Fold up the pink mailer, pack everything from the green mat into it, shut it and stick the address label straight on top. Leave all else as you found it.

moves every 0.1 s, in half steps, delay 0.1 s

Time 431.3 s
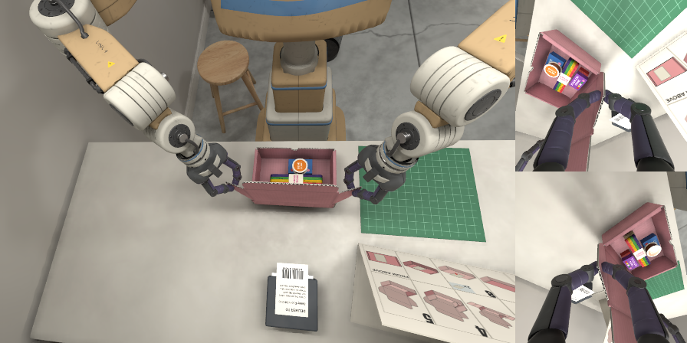C568 R466650294522596485571494570000t500493645i500506646e415574344 L535650288476597490560507420000t500507645i500494646e593567328

R506496516498536504500e507490499 L497496516497464497500
R508496517498536504500 L497496516497464497500
R508496517498536504500 L495498517499464497500
R509496515499530502500 L495496515499470497500
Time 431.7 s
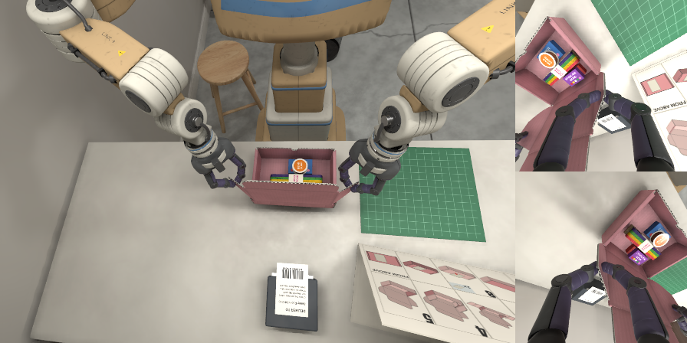C568 R468650296516597480586496550000t500493645i500506646e416572344 L534650290481597483578505437000t500507645i500494646e592568328

R507500514501522503500e513494495 L494498513499478497500
L497496507498488499500
L500496504500494500500
R500498504500502500500
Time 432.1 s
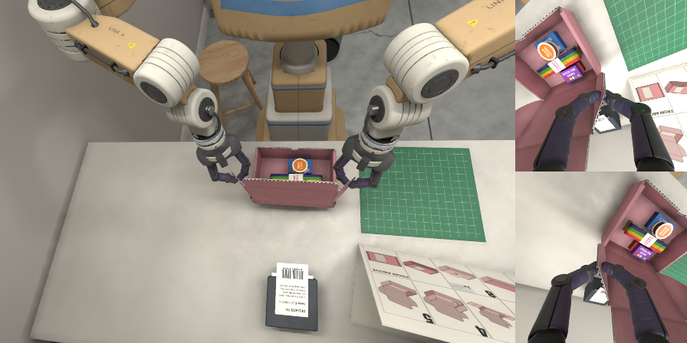C568 R469649298511597477593497536000t500493645i500506646e418571343 L533650292485597480587503450000t500507645i500494646e590567328

hold
hold
R502498505499506502500 L498496505498494499500
R506498507499512502500e512492497 L497496507498488499500
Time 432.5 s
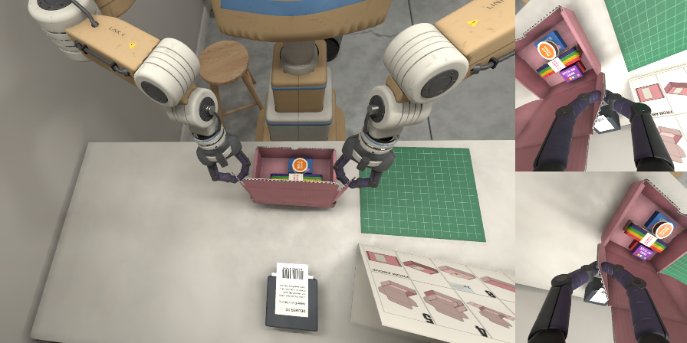C568 R469649298512597477593497536000t500493645i500506646e418571343 L533650292485597480587504451000t500507645i500494646e590567328

R509498510499518502500e517484496 L493496510498482499500
R509498510497524501500 L493496510498476499500
R510498511497526501500e524488495 L491496511496472498500
R510500511497528501500e528484495 L492496514496472498500e471490501
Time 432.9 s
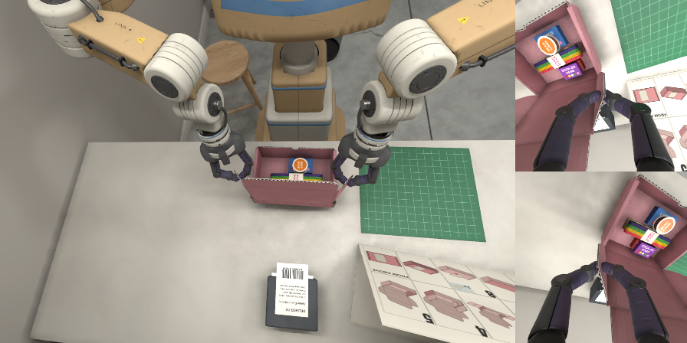C568 R470650299508597475597498525000t500493645i500506646e420569343 L532650293488597477592503461000t500507645i500494646e588568327

R510498511497526501500 L492496514498474499500e469480502
R512496512497526501500e531486494 L493494512499474497500
R512498512499526502500 L491496511498472499500e464488502
R512498512497526501500e535490495 L489498510496472498500
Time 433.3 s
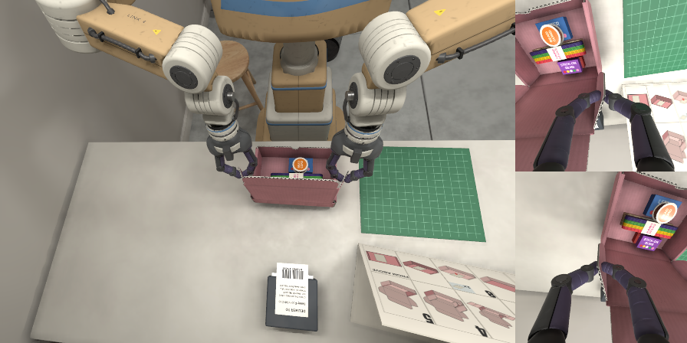C568 R472650301503596472600499506000t500493645i500506646e425566342 L530650295493596474598501479000t500507645i500494646e583565328

R511498509497526501500e534486497 L491498511496474500500e468490503
R513498510496526500500e536484498 L490498513496474500500e468488503
R513500510496528500500 L492500514496474500500e467486505
R512500512496528500500e534492497 L490500513496474500500
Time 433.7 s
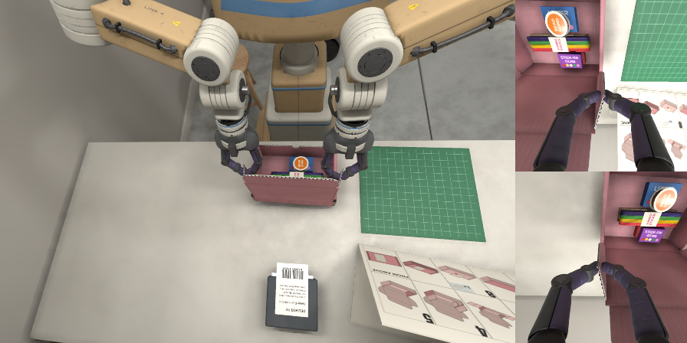C568 R474650302497596471599500488000t500493645i500506646e431563341 L528650296499596471600501497000t500507645i500494646e577562328

R511502514496526500500e536488498 L490500513496474500500e467494505
R511502516496524500500 L491502516495474502500e469492506
R511506520490520498500 L493504521489478504500
R509510524485516495500 L493506525486484507500
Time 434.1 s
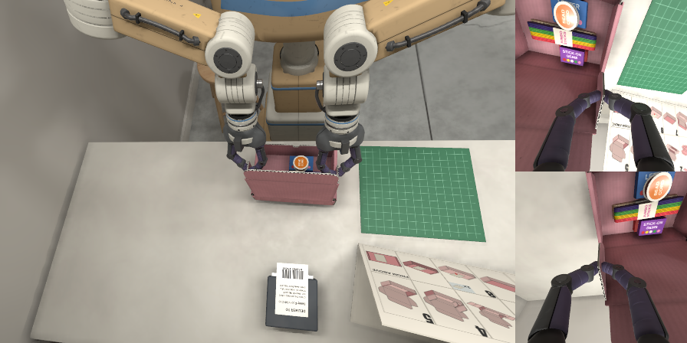C568 R477650304491595469595499470000t500493645i500506646e438560341 L526651298504595468599501516000t500507645i500494646e571560329

R509512526485512495500e514506497 L496508529484490506500
R509514526487508499500 L497506527488494503500
R505510518492504499500 L498504519493496501500
hold
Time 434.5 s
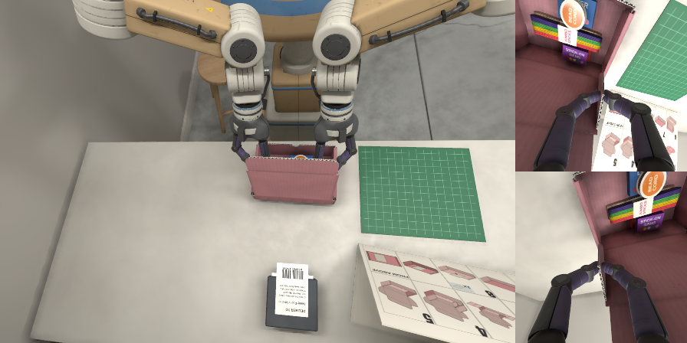C568 R478652308490591460592493462000t500493645i500506646e441561341 L525653303503591459597507524000t500507645i500494646e568561330

hold
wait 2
L499496502
L498496499
hold
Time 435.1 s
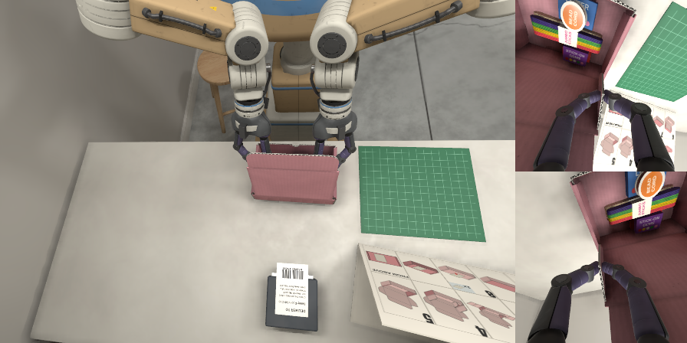C568 R479653309490591459592492461000t500493645i500506646e441561341 L525653304503591458597508524000t500507645i500494646e568562330

hold
hold
R500504504500498500500 L500498504
R499506508498498499500 L499500508497502501500e498494504
R500508511496498500500e503504499 L499504513495502502500
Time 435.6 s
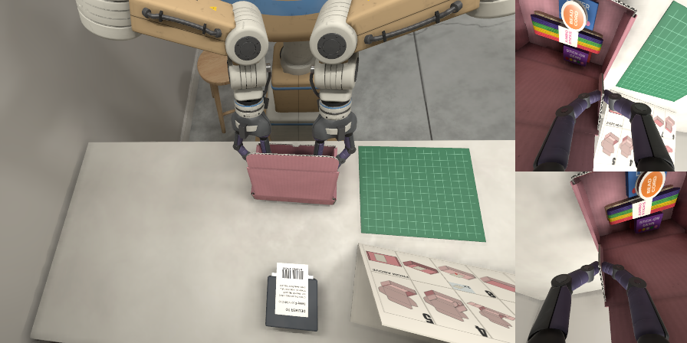C568 R479653309490590458592492462000t500493645i500506646e441561341 L525653303503591458597508524000t500507645i500494646e568562330

R499510513496498500500 L501504513493502501500
R498510510494496499500e509500500 L501506513493502501500e492496503
R498510510494496499500 L501508513493504501500
R499510508493496501500 L501506513493504501500
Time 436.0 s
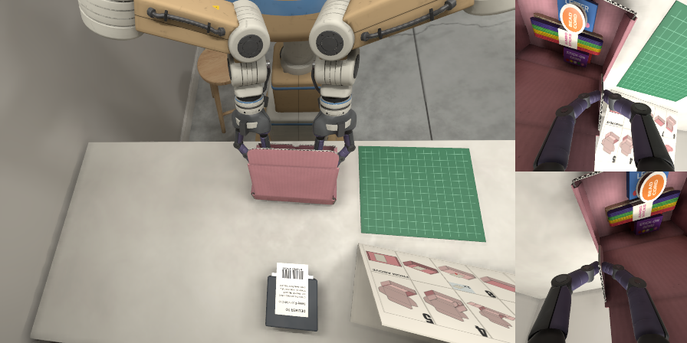C568 R479654311491589455593490463000t500493645i500506646e442561341 L525655305502589454597510522000t500507645i500494646e566561330

R499512506493498501500e512504498 L500508511493502501500
R498514505492498499500 L500508511493502501500
R498514505492498499500 L500508511493502501500
R499514508493498501500e514508497 L502508510493502501500
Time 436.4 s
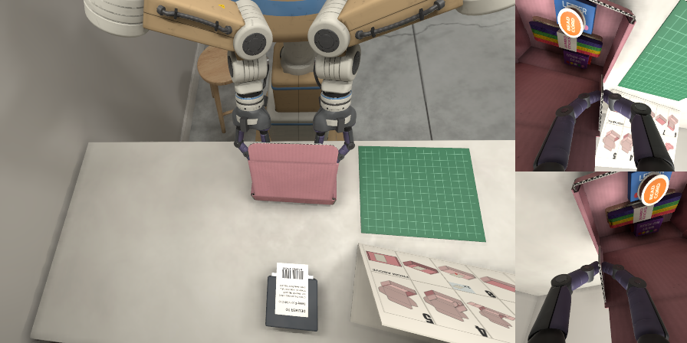C568 R479656312492586449593488466000t500493645i500506646e444561341 L525656307500586449597512520000t500507645i500494646e564561331

R497514507493496501500 L502510510491502500500
R498514505491496500500 L502510510491504500500
R498516505491498500500 L500512509491504500500
R499516506490498502500 L501510507489502500500
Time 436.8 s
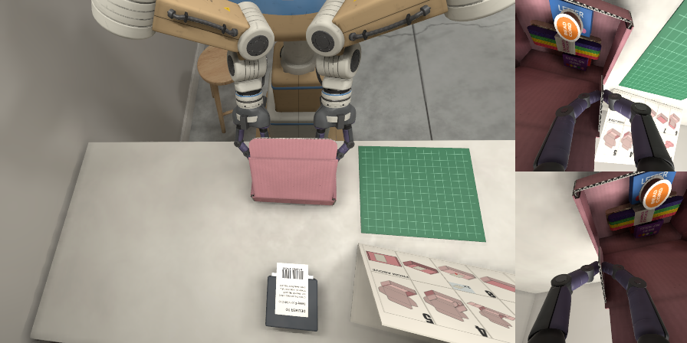C568 R479658313493583444594487469000t500493645i500506646e447563341 L525658309498583444598514517000t500507645i500494646e561563331

R499514506490496502500 L499508506489502500500
R499512506491496500500 L499508508491502500500
R498510504494498499500 L499504508493502501500
hold
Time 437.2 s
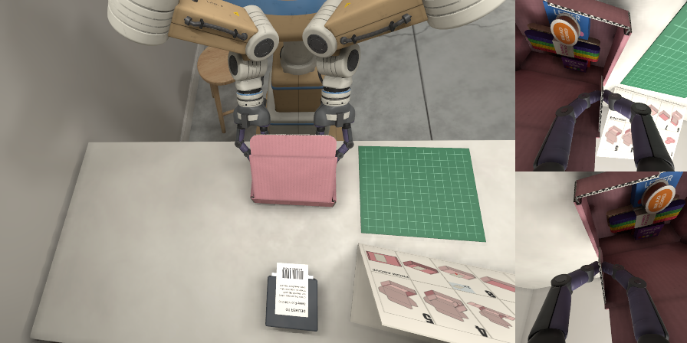C568 R478660314494578438595485472000t500493645i500506646e452566340 L526660310497579438598515514000t500507645i500494646e557566332

R499504502 L501498503
hold
hold
hold
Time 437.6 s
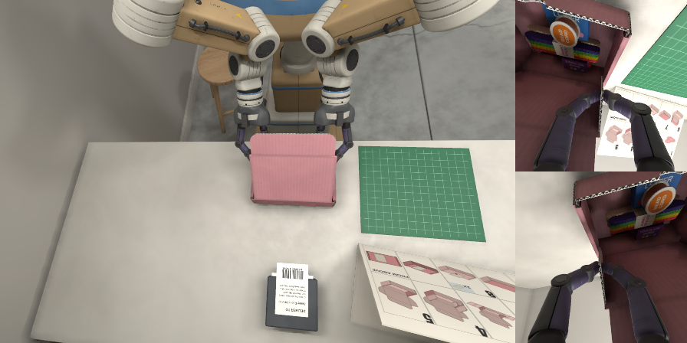C568 R478660314494578437595484472000t500493645i500506646e453567340 L526661310496578437598516513000t500507645i500494646e556567332

R500504500499498502500 L500500500
R500506496497498501500 L499504497497502501500
R499508493495498502500 L500506496496502500500e495506502
R500508491495500502500 L501508494494502499500
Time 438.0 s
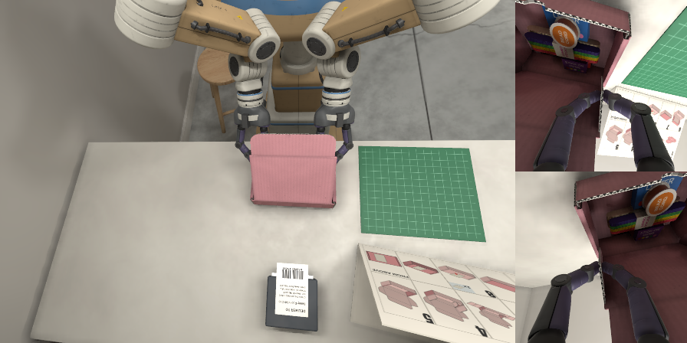C568 R478661314494577436595485473000t500493645i500506646e453567340 L526662309495577436598516512000t500507645i500494646e556568332

R499508493495500502500 L501508492494500499500
R500506491493498501500 L501506494494500499500
R499506493 L501506494496502500500
R500504491496498500500 L500506491496502500500
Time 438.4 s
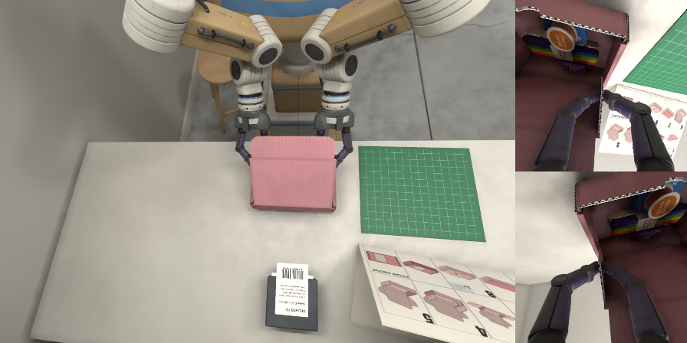C568 R478663312494573432595485475000t500493645i500506646e455570340 L526663307495574433598516511000t500507645i500494646e554570333

R498504490497498503500 L500506489496502498500
R498504490497496503500 L501506492496502498500
R499504493 L501504492496502498500
R500504491497498501500 L499504493498502499500
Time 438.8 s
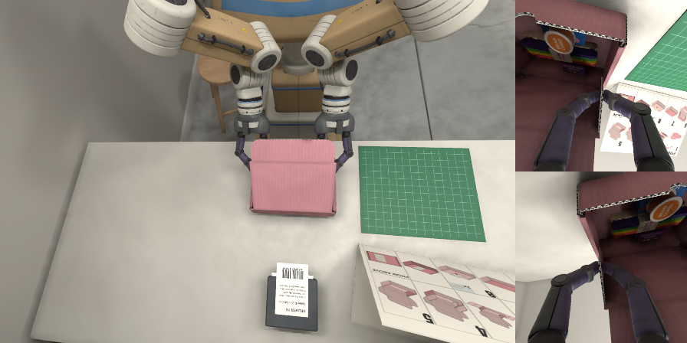C568 R478664309494572430596485477000t500493645i500506646e455572340 L526664305495572431598516509000t500507645i500494646e553571332

R500504491 L499504493498502499500
R499504493497498501500 L499502493
hold
R500500500 L500498500500500500500
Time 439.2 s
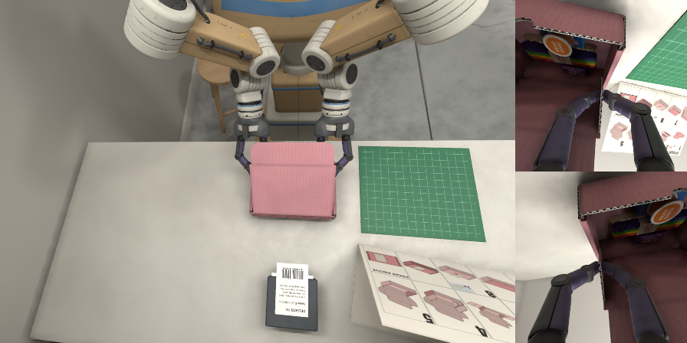C568 R477665307494570429597486478000t500493645i500506646e454573340 L525665303494571430599515507000t500507645i500494646e554573332

hold
hold
R501498503500500500500
hold
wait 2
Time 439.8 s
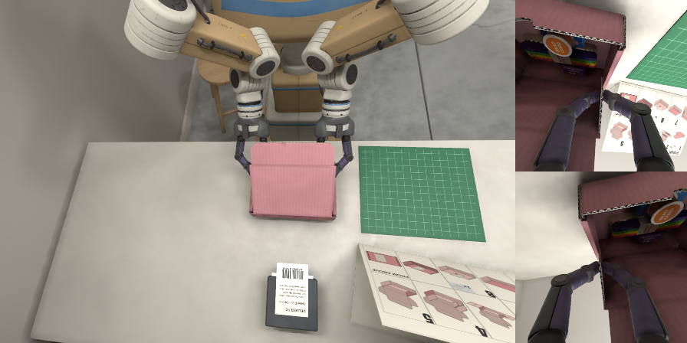C568 R477665307495570429597486479000t500493645i500506646e454573340 L525665303494571430599515507000t500507645i500494646e554573332

R501498503
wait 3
Rt500524485i500463474
Rt500511495i500483492
Rt500499500i500501500
Rt500498500i500503500
Rt500496500i500504500
Rt500486500i500516500
Rt500471499i500527500
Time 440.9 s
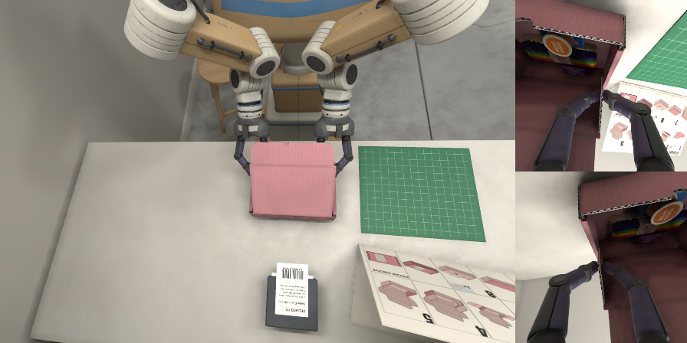C568 R477665307495570429597486479003t500489645i500508646e454573340 L525665303494571430599515507000t500507645i500494646e554573332

Rt500461498i500534500
Rt500477500i500525500
Rt500492501
hold
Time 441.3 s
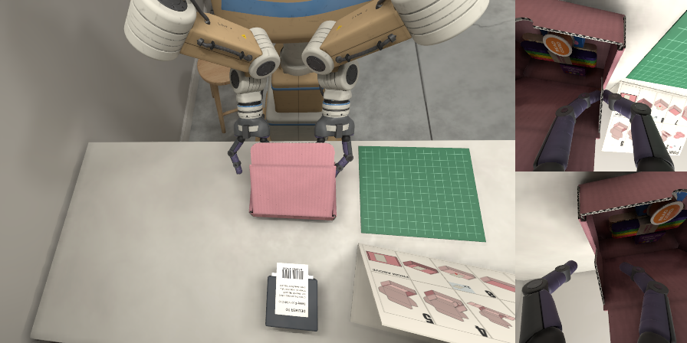C568 R477665307495570429597486479071t500452645i500540647e454573340 L525665303494571430599515507000t500507645i500494646e554573332

hold
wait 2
R500496504
R499486513
R496476524
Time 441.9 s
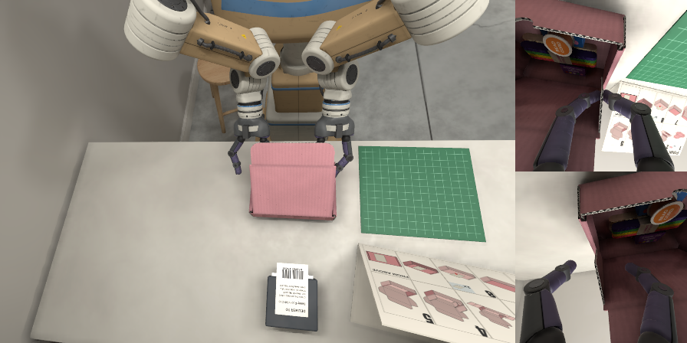C568 R477665307495570429597486479075t500454646i500545646e454573340 L525665303494571430599515507000t500507645i500494646e554573332

R486470531501496503500
R477474532503488503500e488468503
R463480525501478507500
R452486520500470509500
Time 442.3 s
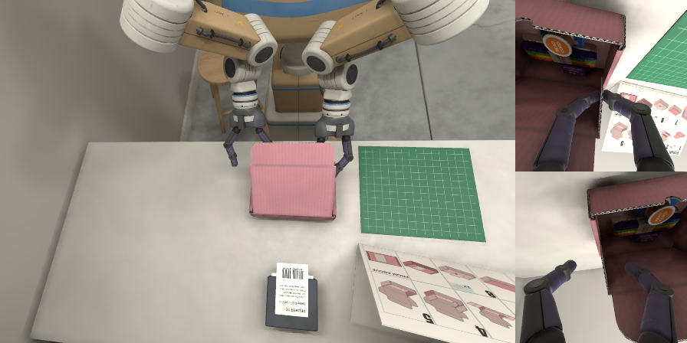C568 R475660312497571429598487482075t500454646i500545646e454568340 L525665303494571429599515507000t500507645i500494646e554573332

R449490513502466510500
R450490509503466508500e311506514
R457484503503466508500e282524540
R461476498502466510500e288536571
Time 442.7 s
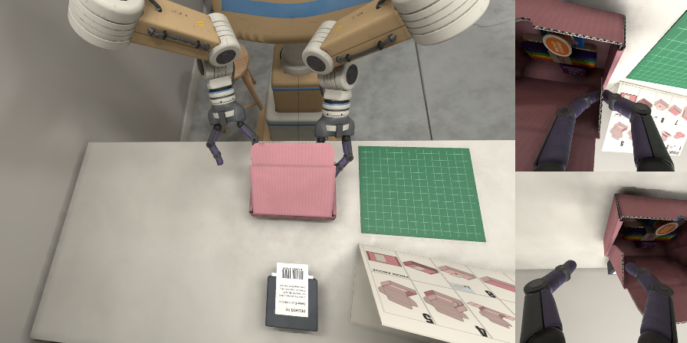C568 R465658315508572431600493504075t500454646i500545646e431566341 L525665303494571430599515507000t500507645i500494646e554573332

R471470496500464509500
R478466495500464509500e369526585
R484466493501462507500
R484466493501462507500
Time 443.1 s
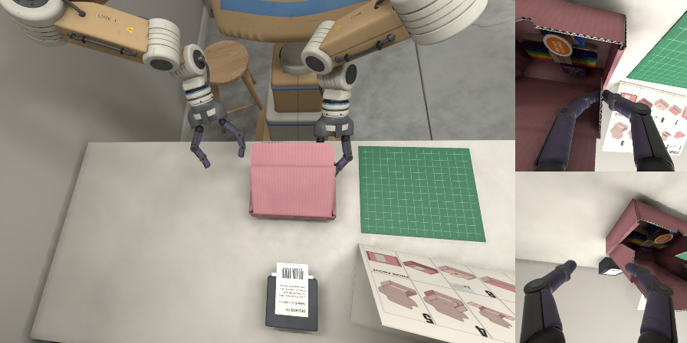C568 R458654314518574435596500527075t500454646i500545646e397571355 L525665303494571429599515507000t500507645i500494646e554573332

R486466492500464509500
R487468490502464510500
R496470489502466510500e485478524
R506470487500466509500
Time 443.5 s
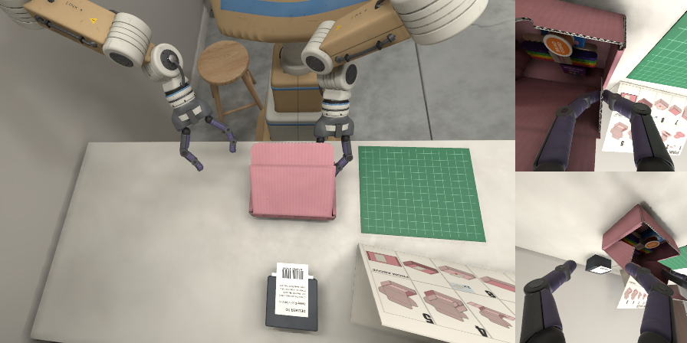C568 R455647312529576442586506551075t500454646i500545646e386570367 L525665303494571430599515507000t500507645i500494646e554573332

R520470485502466510500
R528468482502466510500
R534468482502466510500
R534468482502466510500
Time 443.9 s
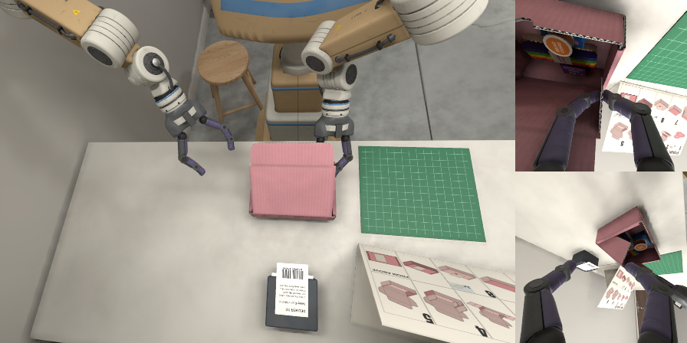C568 R458642309537579451570510570075t500454646i500545646e387565367 L525665303494571430599515507000t500507645i500494646e554573332

R538468482502464510500
R542470479502466510500
R551476479502466510500e552474461
R561482481502466510500
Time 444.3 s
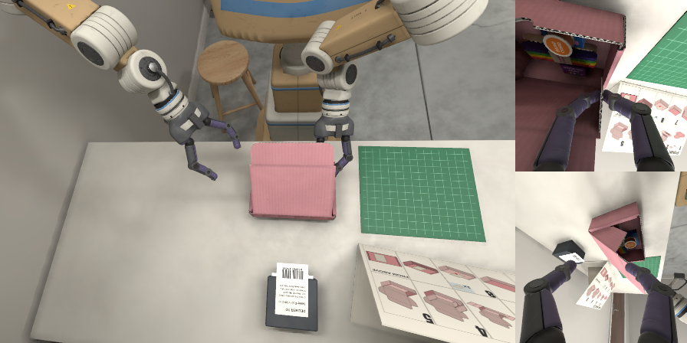C568 R465636305543582463550513585075t500454646i500545646e393560361 L525665303494571430599515507000t500507645i500494646e554573332

R572488481500466509500
R580492482500466509500
R585496485500466509500
R591498487500466509500
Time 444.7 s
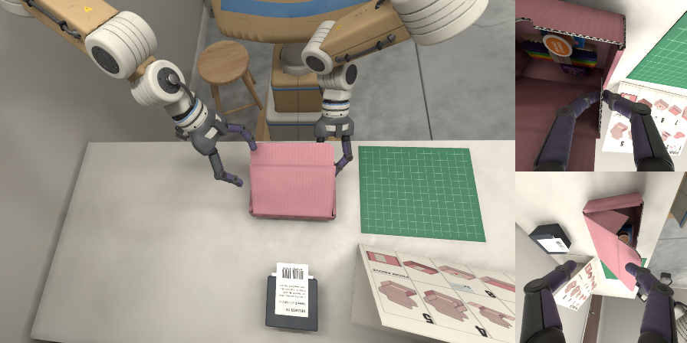C568 R478634301545586474527514595075t500454646i500545646e407556352 L525665303494571430599515507000t500507645i500494646e554573332

R591502492501474507500e595496463
R586504498500486504500
R576506500499494502500
R560508502 L501500503
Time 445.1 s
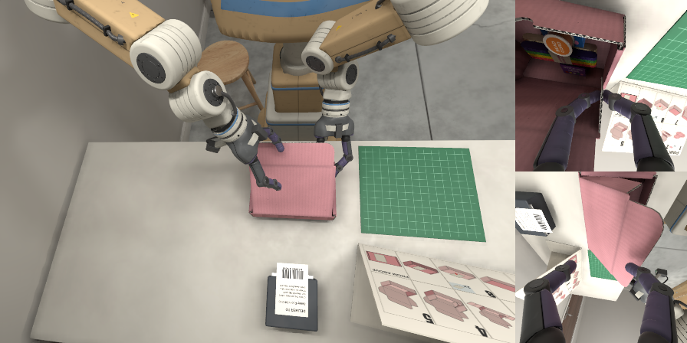C568 R496635299544588484508514599075t500454646i500545646e425555345 L525665303494571430599515507000t500507645i500494646e554572332

R537504501
hold
R504498502
hold
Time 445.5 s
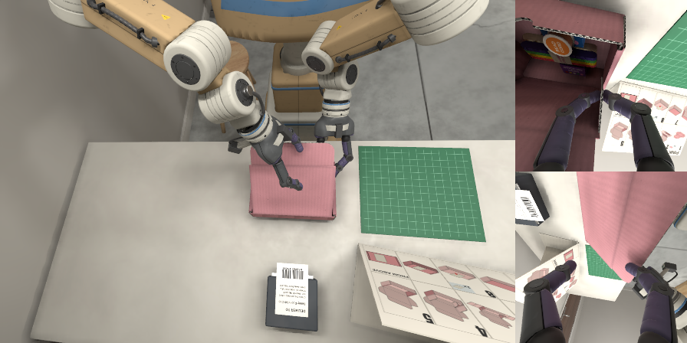C568 R505636299544588484508514599075t500454646i500545646e433557343 L525665303494571430599515507000t500507645i500494646e554573332

hold
hold
R499498502
R499498497
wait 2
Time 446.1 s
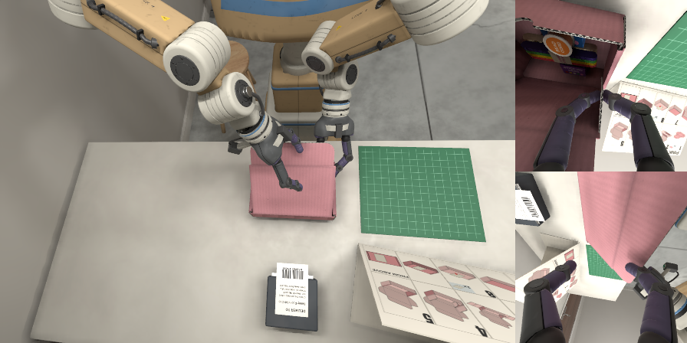C568 R505636298544588484508514599075t500454646i500545646e432557343 L525665303494571430599515507000t500507645i500494646e554573332

hold
L501496503
R501496503
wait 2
L501496503
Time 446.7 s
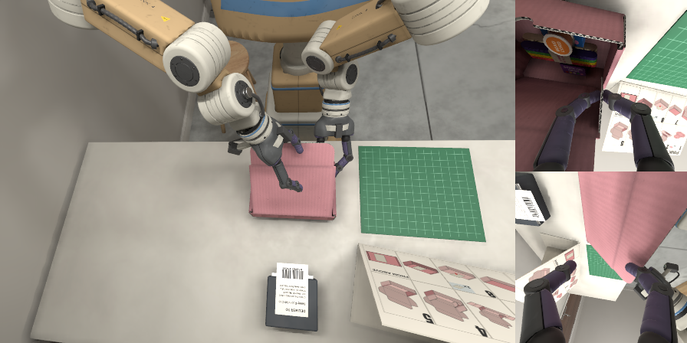C568 R505636298544588484508514599075t500454646i500545646e433557343 L525665303494571430599515507000t500507645i500494646e554572332

hold
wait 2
R501500503 Lt500477486i500534476
R499504502 Lt500491496i500515493
R501506503 Lt500501500i500499500
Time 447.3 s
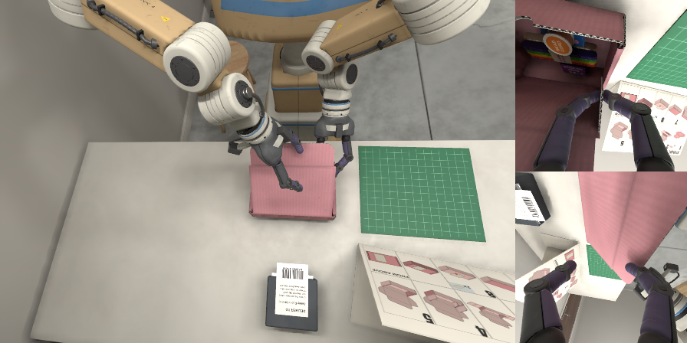C568 R505637298544588484508514599075t500454646i500545646e433557343 L525665303494571430599515507000t500507645i500494646e554572332

R501506503 L502498505t500503500i500497500
L506488516t500504500i500495500
L512478527500502500500t500515500i500483500
L523470532501506498500t500519500i500479500
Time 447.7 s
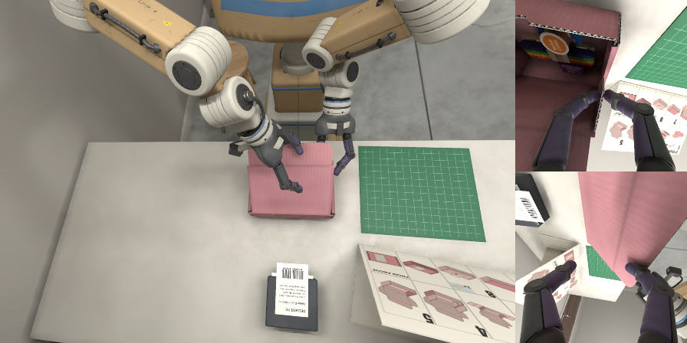C568 R505638298544588484508514599075t500454646i500545646e433558342 L526664305494571430599515507006t500512646i500490646e554572332

L537472529504510495500t500514500i500484500
L548478519508518491500i500492500
L556486511512524488500
L559494506512528488500
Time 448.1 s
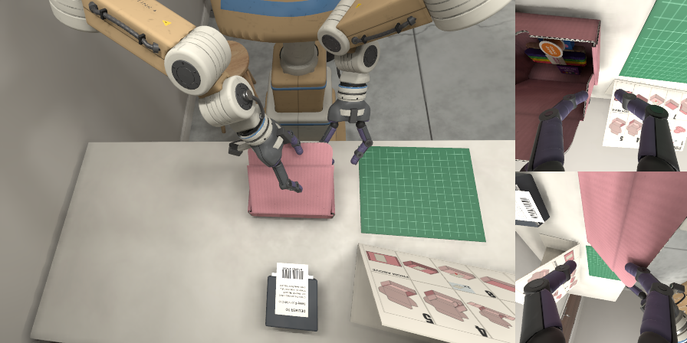C568 R505638298544588484508514599075t500454646i500545646e433558342 L534659309490574434599511497040t500529646i500472646e559566331

L553502503514528489500e642498484
L543508501515530487500e646518491
L526512500514530489500
Ri500501501 L513512501509532493500
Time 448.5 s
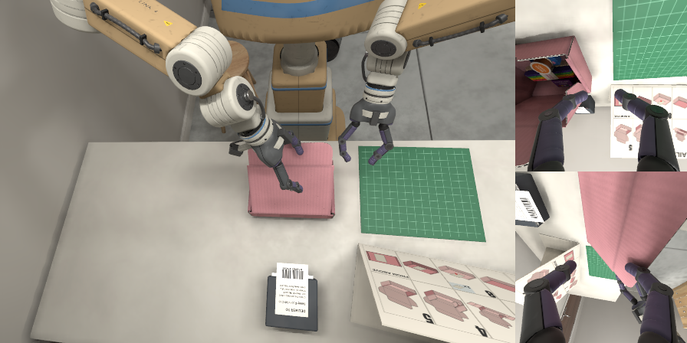C568 R505638298544588484508514599075t500454646i500545646e433558343 L544660310485581443598503478041t500529646i500472646e584565328

L503510503505534498500
L498508504503534499500
Ri500502500 L497506503502534501500
L494508504504536502500
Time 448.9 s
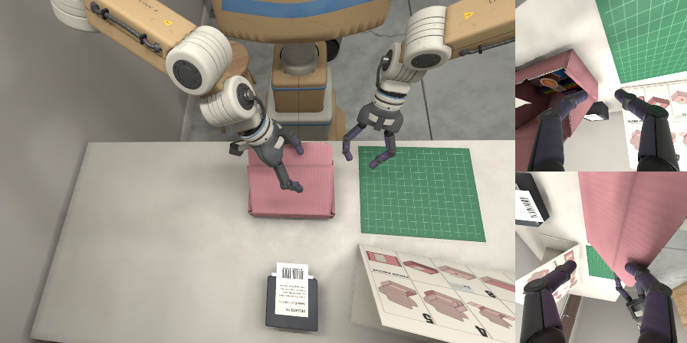C568 R505638298544588484508514599075t500454646i500545647e433558343 L544663310475583451590502457041t500529646i500472646e603570330

L494508504503536503500
L494508504503536503500e560536526
L494506504501536503500
Ri500502499 L495508507502536501500
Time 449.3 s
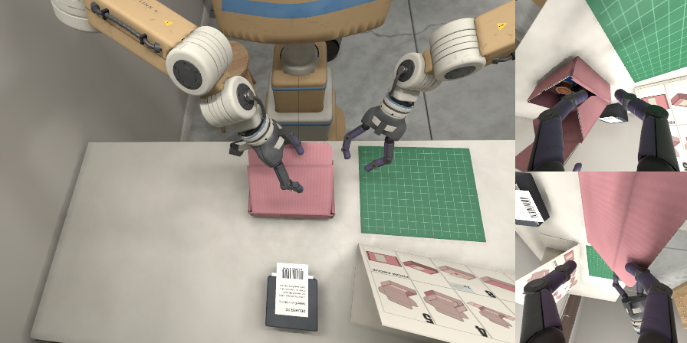C568 R505638298544588484508514599075t500454646i500545647e433558343 L543665310463584461577504436041t500529646i500472646e616575335

L493506506501536503500
L491508507500532504500
Ri500501500 L489506506497530507500
L488508508494524515500
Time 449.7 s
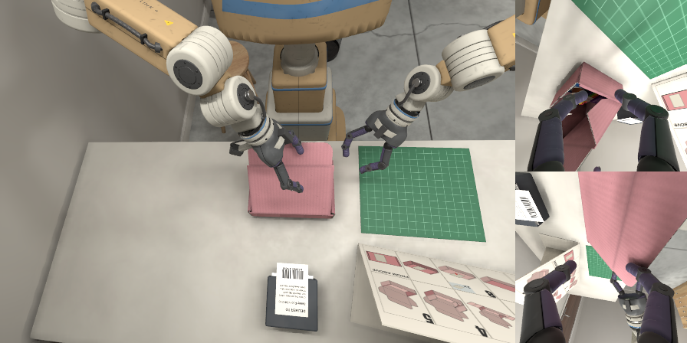C568 R505638298544588484508514599076t500454646i500546646e433558343 L541667311453583471560506420041t500529646i500472646e622579338

L490508509488518523500
L489508510484514526500
L487506510484514528500e527542529
Ri500500501 L485506509484514528500
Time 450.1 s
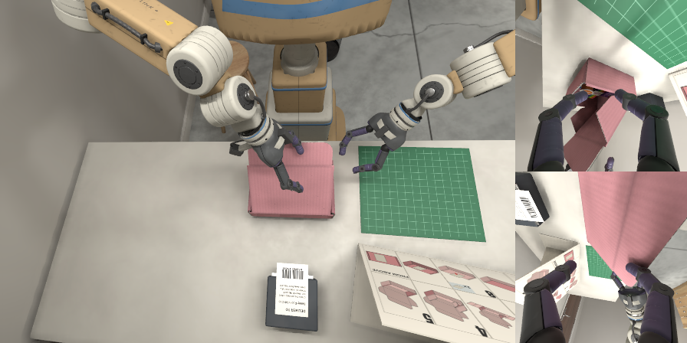C568 R505638298544588484508514599076t500454646i500546646e433558343 L539669313437573472548507412041t500529646i500472646e629586343

Ri500500501 L485506509483514530500
Ri500499500 L486510511483514530500
R498498504 L486506511483514530500
L485506509484514528500
